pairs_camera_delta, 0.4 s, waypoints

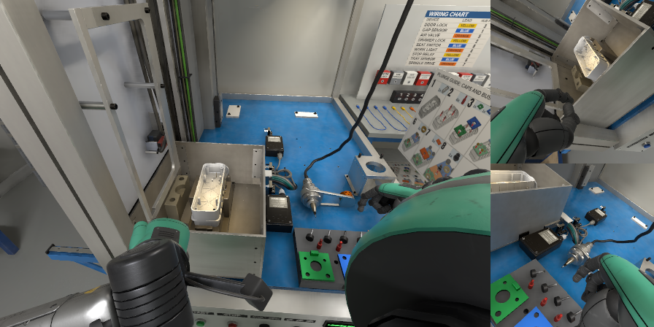R 310 138 550, -23 82 53, -31 -58 75, 46, tips 15 5 123, 15 89 124, 6 44 74, -10 40 66, -21 39 60. L -133 171 377, -37 70 61, 4 67 -74, 0, tips 33 -78 95, 29 -110 121, 5 -40 64, -10 -37 59, -22 -38 54. Base. Head -36 36. Camera 1437, 2 -80 -60

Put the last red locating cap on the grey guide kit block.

R: position x=+23 y=-18 z=-35 rotation rx=+1.0 ry=+0.1 rz=-5.4 grip=+1 thumb thumb_x=+0 thumb_y=-1 thumb_z=+0 index index_x=+0 index_y=+0 index_z=+0 middle middle_x=+0 middle_y=+0 middle_z=-1 ring ring_x=+0 ring_y=+1 ring_z=-1 little little_x=+0 little_y=+0 little_z=+0 | L: position x=+0 y=+0 z=+0 thumb thumb_x=+0 thumb_y=+0 thumb_z=+0 index index_x=+0 index_y=+1 index_z=+0 middle middle_x=+0 middle_y=+0 middle_z=+0 ring ring_x=+0 ring_y=+0 ring_z=+1 little little_x=+0 little_y=+0 little_z=+0 | base forward=+0 left=+0 turn_left=+0.0
